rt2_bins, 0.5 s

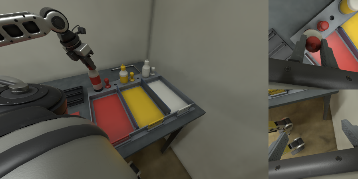R 379 -172 1054, 20 51 -84, 93 -36 0, 110. L 273 514 1015, 33 9 -94, 27 -96 0, 28. Base. Head 42 42. Camera 102 56 1241, 55 50 -67, 67 -74 0

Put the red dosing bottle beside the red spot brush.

0 128 128 128 128 128 128 0 127 128 121 128 128 128 212 128 128 128 128 128
